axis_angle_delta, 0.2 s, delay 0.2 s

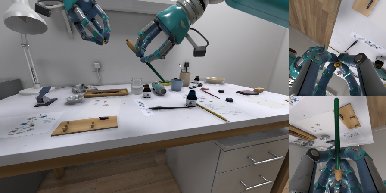R 500 48 951, 12 73 -68, -62 59 52, 13, tips 0 -12 122, 12 0 122, 0 14 122, -13 0 123. L 518 164 998, -9 -59 -80, 1 81 -59, 8, tips 0 10 122, 10 0 121, 0 -11 122, -11 0 122. Base. Head 6 17. Camera 172 10 941, 95 10 -29, 11 -99 0

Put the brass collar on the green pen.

right position: 0.0 0.0 0.0; gripper: 0.1; thumb: 0.0 0.8 -0.4; index: -1.3 0.2 -0.6; middle: -0.3 -1.5 -0.8; ring: 1.6 0.2 -0.9
left position: -0.6 -4.1 2.4; rotation: -0.27 0.65 0.71 18.4; gripper: 0.0; thumb: 0.0 -1.1 -0.6; index: -1.3 0.0 -0.8; middle: 0.0 1.5 -0.9; ring: 1.5 0.0 -0.9
base: 0.0 0.0 0.0
head: -0.1 0.0
